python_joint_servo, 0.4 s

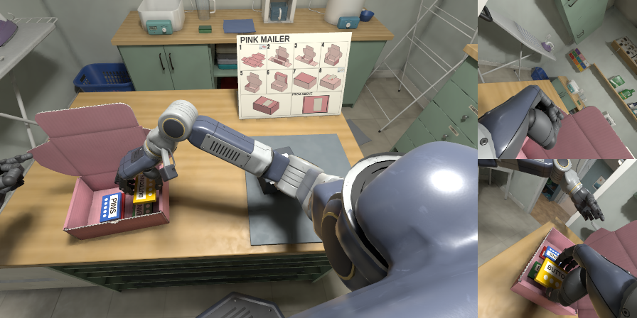R joints 25 47 -58 93 60 -76 -23, 481 9 965, 3 8 -100, 35 93 8, 49, tips 14 16 124, 21 79 125, 4 80 125, -12 79 121, -27 76 109. L joints 51 27 -40 91 74 -45 43, 610 197 1077, 40 -91 -6, -90 -41 12, 0, tips 21 -44 80, 17 -47 124, 6 -44 74, -10 -40 66, -23 -39 60. Torso joints 617. Base. Head -32 52. Camera 97 -39 1471, 52 -33 -79, -53 -85 0
right.servo_j([0.436, 0.821, -1.021, 1.619, 1.051, -1.330, -0.409])
right.gripper.move(0.049)
right.move_thumb(0.014, 0.016, 0.124)
right.move_index(0.021, 0.079, 0.125)
right.move_middle(0.004, 0.080, 0.125)
right.move_ring(-0.012, 0.079, 0.121)
right.move_little(-0.027, 0.076, 0.109)
left.servo_j([0.882, 0.472, -0.701, 1.589, 1.284, -0.787, 0.749])
left.gripper.move(0.000)
left.move_thumb(0.021, -0.044, 0.080)
left.move_index(0.017, -0.047, 0.124)
left.move_middle(0.006, -0.044, 0.074)
left.move_ring(-0.010, -0.040, 0.066)
left.move_little(-0.023, -0.039, 0.060)
torso.move(0.617)
base.move(0.000, 0.000, 0.000)
head.move(-0.560, 0.906)

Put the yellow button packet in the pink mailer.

right.servo_j([0.303, 0.830, -1.061, 1.395, 1.027, -1.198, -0.489])
right.gripper.move(0.034)
right.move_thumb(0.015, 0.034, 0.121)
right.move_index(0.021, 0.069, 0.124)
right.move_middle(0.004, 0.077, 0.124)
right.move_ring(-0.012, 0.077, 0.121)
right.move_little(-0.027, 0.077, 0.109)
left.servo_j([0.884, 0.471, -0.701, 1.593, 1.283, -0.788, 0.750])
left.move_thumb(0.021, -0.045, 0.081)
left.move_index(0.017, -0.048, 0.124)
left.move_middle(0.006, -0.044, 0.075)
head.move(-0.559, 0.906)
